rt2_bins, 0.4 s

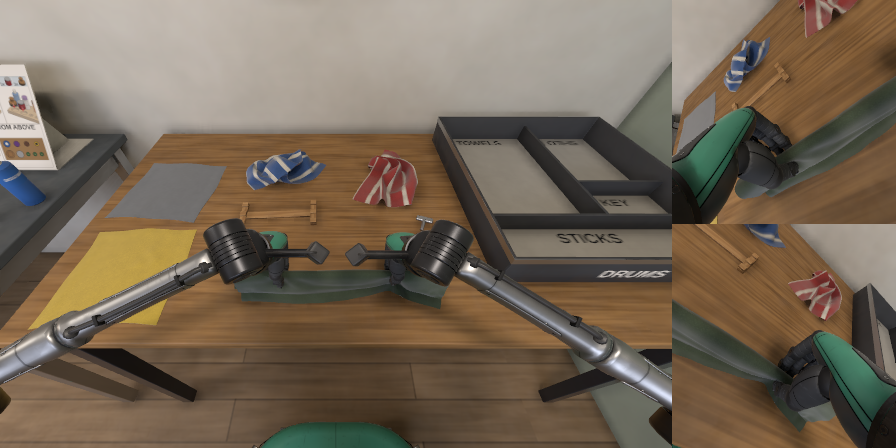R 406 -114 65, -7 0 -100, 100 1 -7, 3, tips 16 36 123, 21 54 125, 4 55 124, -12 57 121, -27 55 109. L 409 110 66, -6 0 -100, -100 0 6, 10, tips 16 -28 125, 21 -53 126, 4 -54 126, -12 -52 121, -28 -50 110. Base. Head 0 43. Camera 120 0 535, 67 0 -74, 0 -100 0

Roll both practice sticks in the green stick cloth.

0 141 123 154 127 123 128 255 128 128 128 128 128 128 128 128 128 128 128 128 128 128 128 140 122 153 128 123 129 255 128 128 128 128 128 128 128 128 128 128 128 128 128 128 128 128 128 128 128 128
